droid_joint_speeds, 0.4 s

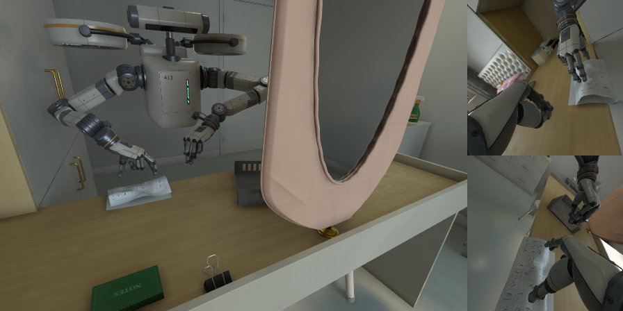R joints -22 61 5 124 91 -68 -58, 277 -207 77, 0 5 -100, 21 98 4, 96, tips 15 -11 123, 24 105 124, 6 106 125, -10 40 66, -21 39 59. L joints 83 44 -114 129 16 -31 65, 350 -29 125, 15 -26 -95, -48 83 -30, 0, tips 14 -40 124, 23 -48 125, 6 -49 124, -10 -42 60, -21 -40 54. Torso joints 562. Camera 1089 -229 438, -83 43 -36, 45 89 2

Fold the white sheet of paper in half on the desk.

[0.41, -0.08, -0.51, -0.17, -0.14, -0.12, -0.25, 0.00, 0.000, 0.000, 0.000, 0.000, 0.000, 0.000, 0.000, 0.000, 0.000, 0.000, 0.000, 0.000, 0.000, 0.000, 0.000, 0.00, 0.00, 0.00, 0.00, 0.00, 0.00, 0.00, 1.00, 0.000, 0.000, 0.000, 0.000, 0.000, -0.002, 0.000, 0.000, 0.000, 0.000, 0.000, 0.000, 0.000, 0.000, 0.000, 0.000]
